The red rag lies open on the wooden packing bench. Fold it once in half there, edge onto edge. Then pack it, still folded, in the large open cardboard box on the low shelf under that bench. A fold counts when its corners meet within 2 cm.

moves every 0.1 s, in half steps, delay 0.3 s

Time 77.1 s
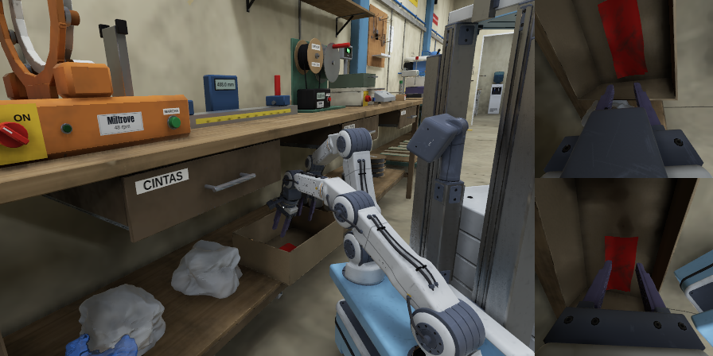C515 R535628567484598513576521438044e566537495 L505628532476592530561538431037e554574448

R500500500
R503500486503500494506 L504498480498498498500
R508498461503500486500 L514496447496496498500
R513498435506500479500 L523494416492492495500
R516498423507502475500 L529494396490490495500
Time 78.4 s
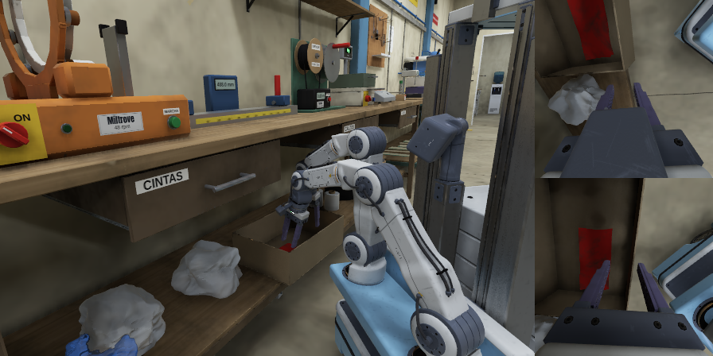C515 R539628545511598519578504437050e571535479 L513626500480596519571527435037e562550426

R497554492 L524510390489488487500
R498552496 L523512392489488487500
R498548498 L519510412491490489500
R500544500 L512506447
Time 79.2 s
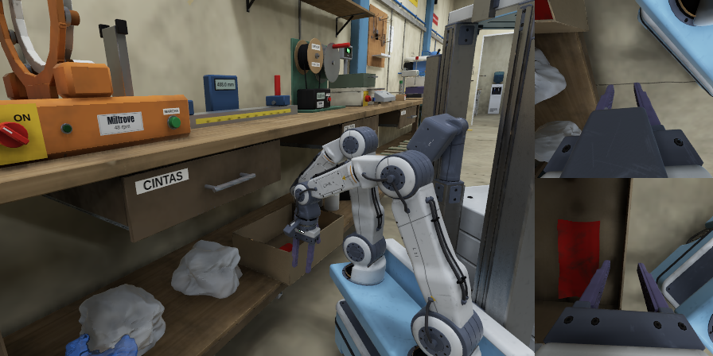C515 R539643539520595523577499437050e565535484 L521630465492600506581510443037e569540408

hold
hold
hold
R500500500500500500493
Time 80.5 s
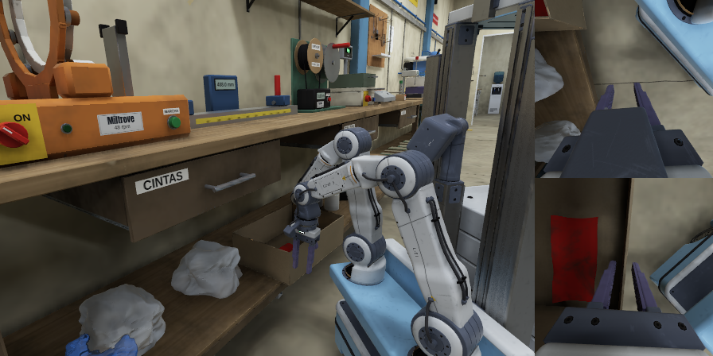C515 R539649539520595524577500437029e562536487 L521630464493600505581509442037e569540408

R500498500500500500494
R500500500
R500500500500500500497
hold
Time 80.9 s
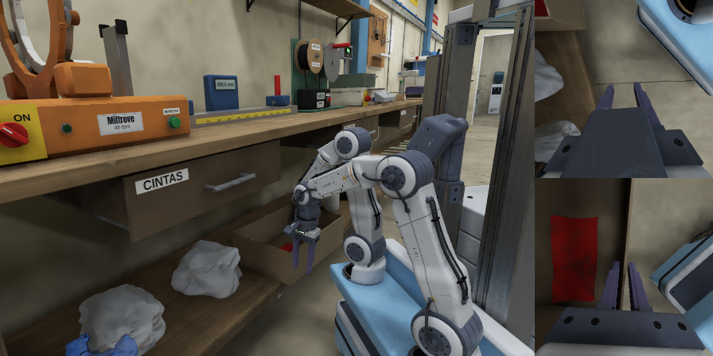C515 R539649539520595524577500437015e562536487 L521630464493600505581509442037e569540408

R500500500500500500497
hold
hold
R500500500500500500504
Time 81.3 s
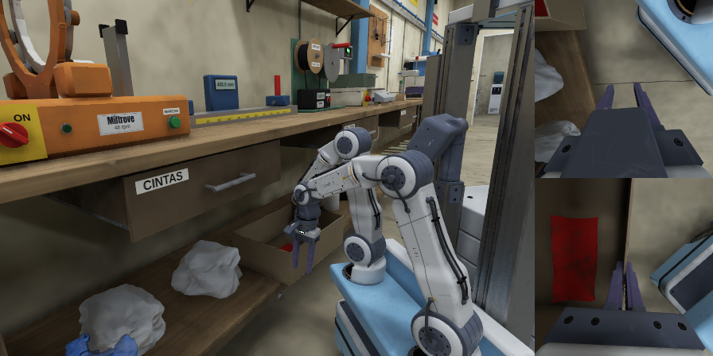C515 R539649539520595524577500437004e562536487 L521630464493600505581509442037e569540408

hold
hold
hold
hold
R495500510
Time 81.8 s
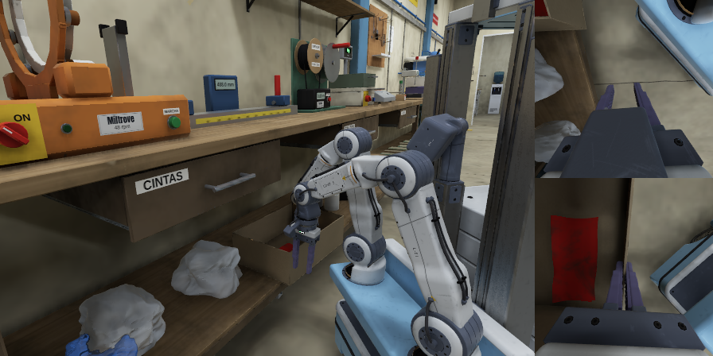C515 R539649539520595524577500437004e562536487 L521630464493600505581509442037e569540408

R490500521
R485500533
R480500538
R475500546
R470500553
R467498561
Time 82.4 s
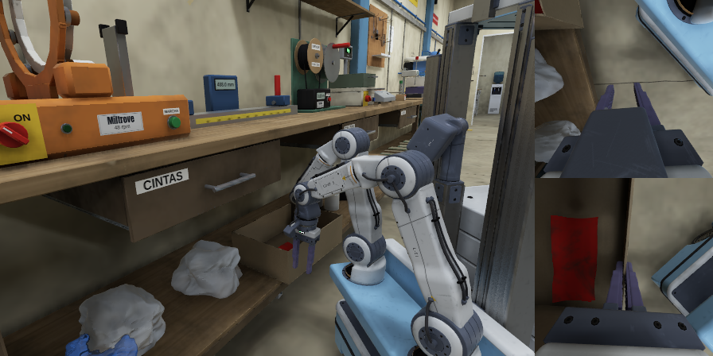C515 R538649541520595524577500437004e561536489 L521630464493600505581509442037e569540408

R465498565
R463500568
R460500572
R458500576
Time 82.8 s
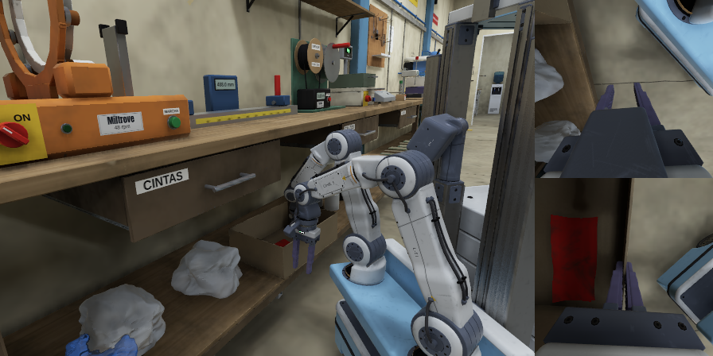C515 R533649550520595523577500436004e556538495 L521630464493600505581509442037e569540408

R458498576
R458500578
R458500578
R458500578
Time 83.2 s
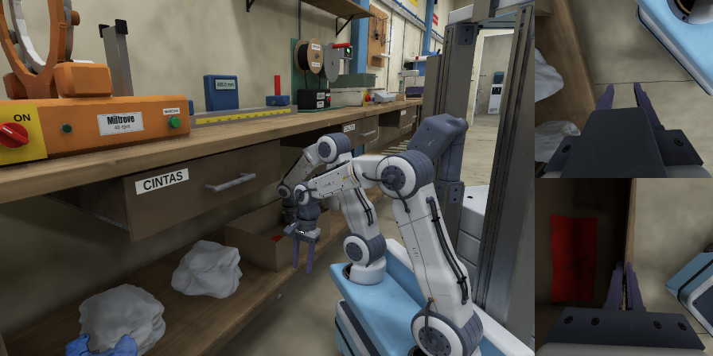C515 R527649562520595523577500436004e550542503 L521630464493600505581509442037e569540408

R458500576
R458500576
R460500574
R460500572
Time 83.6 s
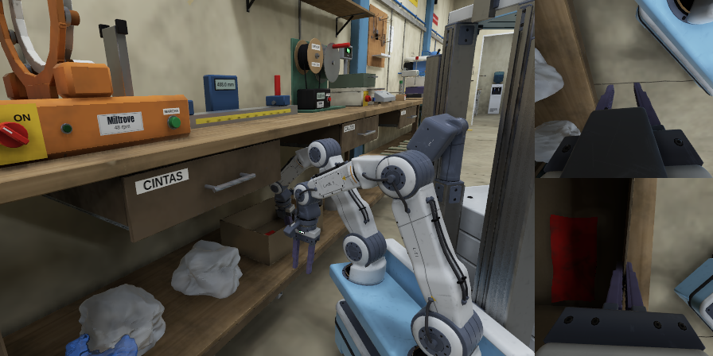C515 R519649576520595523577500436004e544548512 L521630464493600505581509442037e569540408

R462500570
R465500565
R468500559
R472500551
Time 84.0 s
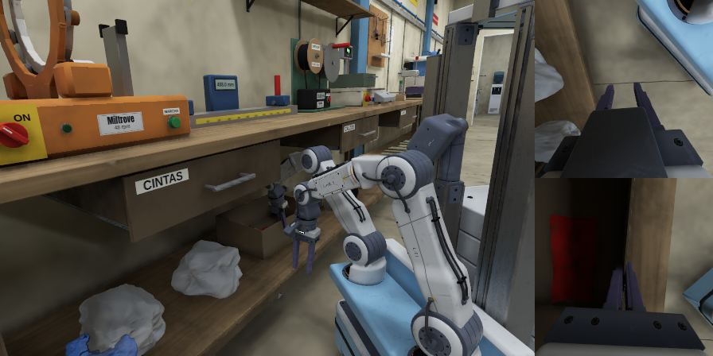C515 R512649589520595523577500436004e539556521 L521630464493600505581509442037e569540408

R475500546
R480500538
R483500530
hold
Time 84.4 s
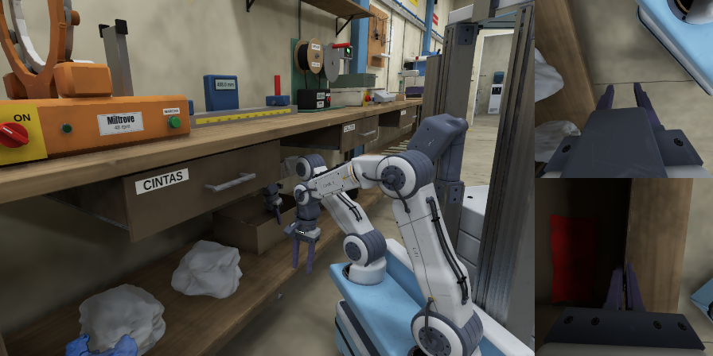C515 R507649600520595523577500436004e535564528 L521630464493600505581509442037e569540408

hold
hold
R500500502
hold
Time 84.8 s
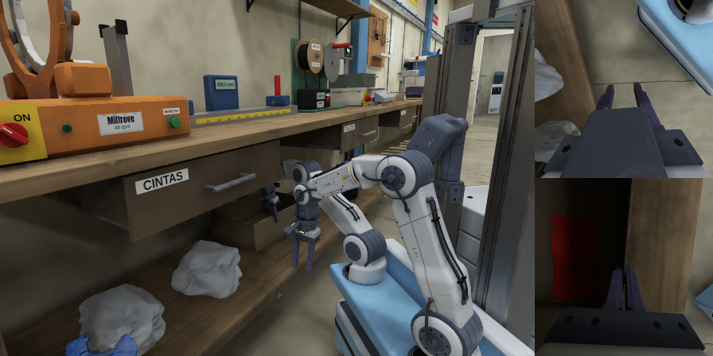C515 R504649605520595523577500437004e533570532 L521630464493600505581509442037e569540408

hold
R500500500500500500540
R500500500500500500540
R500500500500500500534
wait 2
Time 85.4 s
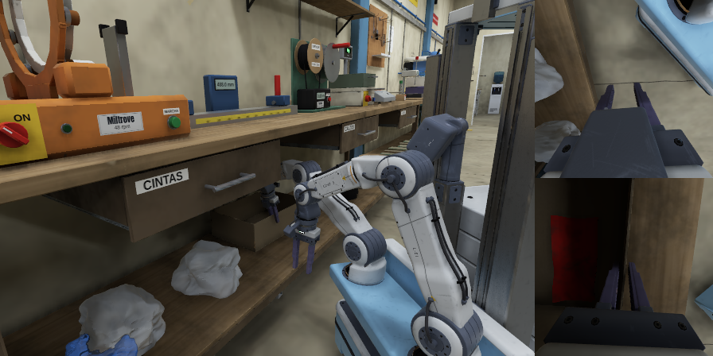C515 R504649605519595523577500437031e533571532 L521630464493600505581509442037e569540408

hold
R500490500502500500500
R500472500
R500450500504498502500
R500436500504498504500
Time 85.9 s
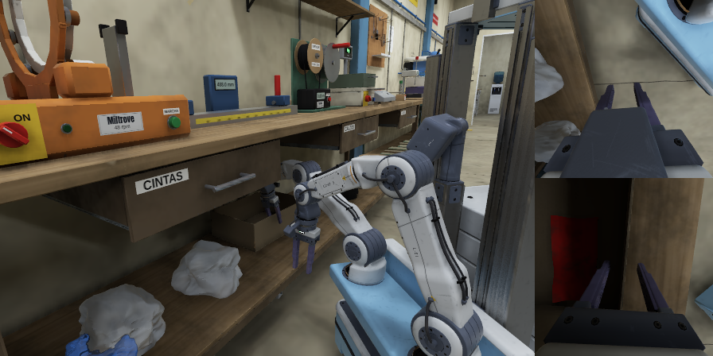C515 R504649605519595523577500437049e533571532 L521630464493600505581509442037e569540408

R506428497505498507500
R517426492503498508500
R536434482503496510500
R557454472501496512500
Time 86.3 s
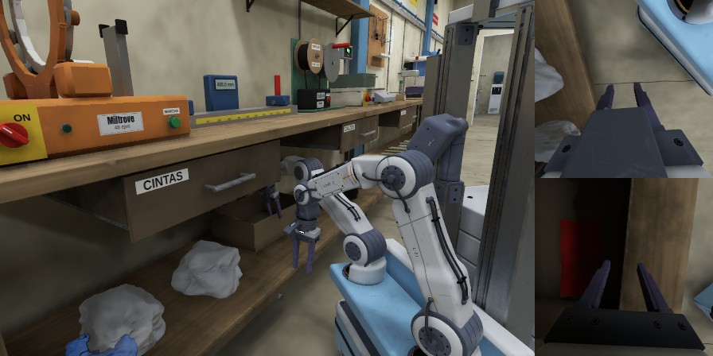C515 R504641605518595526578502437049e534568530 L521630464493600505581509442037e569540408

R574476462501496514500
R585494457499498514500
R572500461499498512500
R545502475
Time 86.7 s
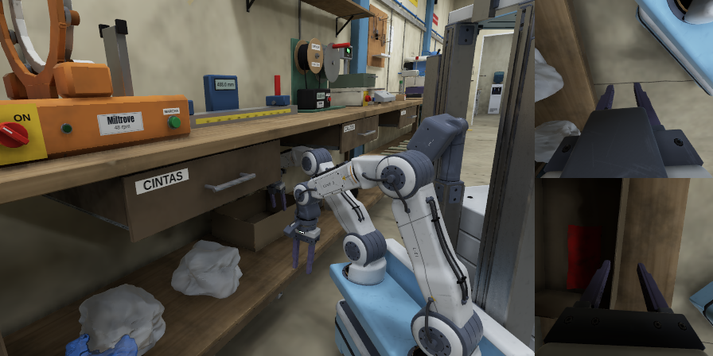C515 R510631602511595528579509439049e541558525 L521630464493600505581509442037e569540408

hold
hold
hold
hold
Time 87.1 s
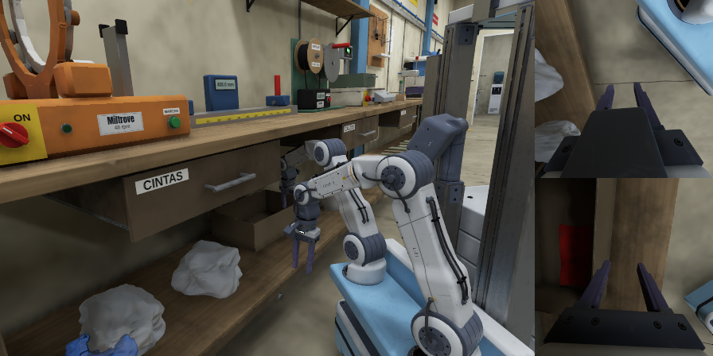C515 R521630596504596528579514440049e551548517 L521630464493600505581509442037e569540408

hold
hold
hold
hold
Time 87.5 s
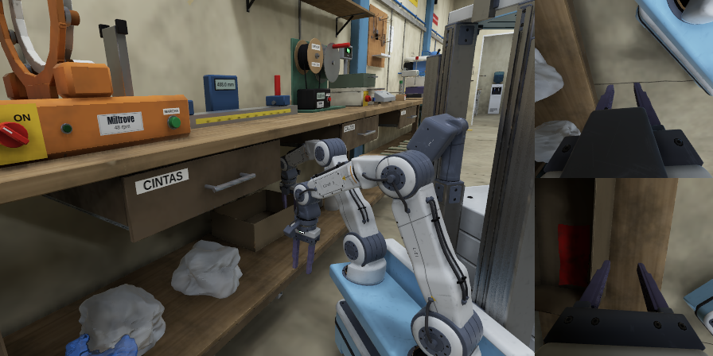C515 R521630596505596527579513440049e551548516 L521630464493600505581509443037e569540408

hold
hold
hold
hold
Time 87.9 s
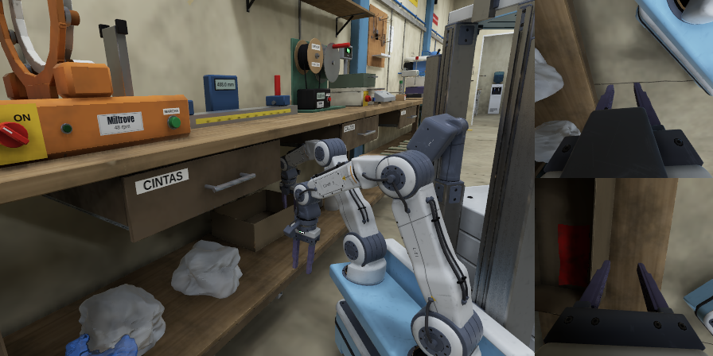C515 R521630596505596527579513440049e551548516 L521630464493600505581509442037e569540408

done
